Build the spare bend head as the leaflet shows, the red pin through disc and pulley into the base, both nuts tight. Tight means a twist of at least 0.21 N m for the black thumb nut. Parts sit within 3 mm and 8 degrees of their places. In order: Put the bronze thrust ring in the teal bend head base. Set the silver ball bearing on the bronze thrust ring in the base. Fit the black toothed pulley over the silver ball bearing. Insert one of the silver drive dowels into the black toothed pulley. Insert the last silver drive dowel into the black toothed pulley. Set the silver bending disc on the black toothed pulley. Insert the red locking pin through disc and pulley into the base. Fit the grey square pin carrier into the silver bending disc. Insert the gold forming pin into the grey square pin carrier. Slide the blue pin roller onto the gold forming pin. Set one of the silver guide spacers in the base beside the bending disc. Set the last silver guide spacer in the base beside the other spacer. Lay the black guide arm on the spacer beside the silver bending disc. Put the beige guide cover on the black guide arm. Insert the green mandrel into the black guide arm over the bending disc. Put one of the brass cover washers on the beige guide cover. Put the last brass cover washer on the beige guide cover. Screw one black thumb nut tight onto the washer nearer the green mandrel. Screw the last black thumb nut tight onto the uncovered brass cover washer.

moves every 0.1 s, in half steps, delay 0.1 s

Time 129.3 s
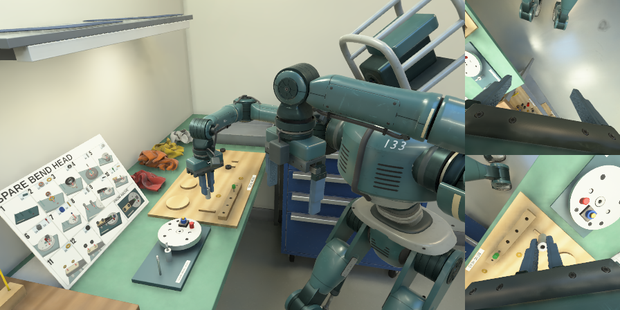C526 R471640467501600500422501437016e506593533 L522589376501600499551499414110e583546335

R451488395500494503500
R451488395499494501500
R451490395500494500500
R449490397
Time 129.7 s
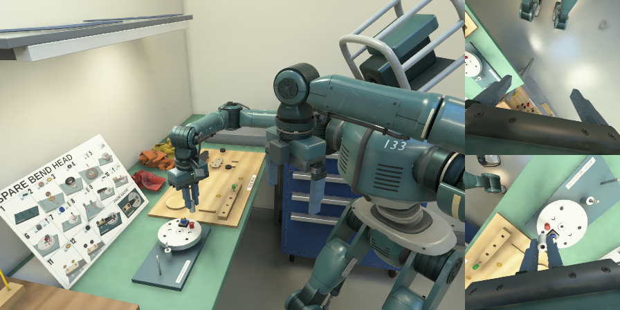C526 R460638445501600500424501435016e493592512 L522589376501600500551499414110e583546335

R449488397499496501500
R449488397499494501500
R449490397500494503500
R450494401500494503500
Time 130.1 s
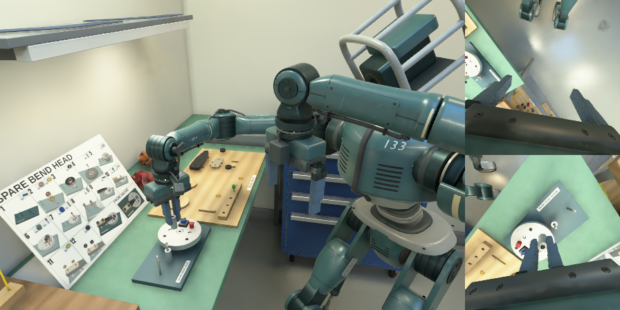C526 R450635424502600500427501432016e487591487 L522589376501600499551499414110e583546335

R462514425
R477536455
R486534483
hold
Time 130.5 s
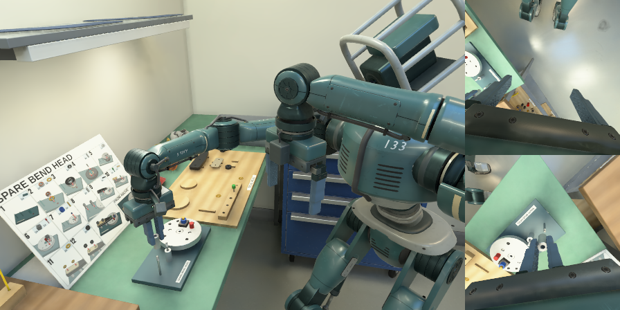C526 R442637408501600501428501430016e489590465 L522589376501600500551499414110e583546335

hold
hold
hold
R500502500
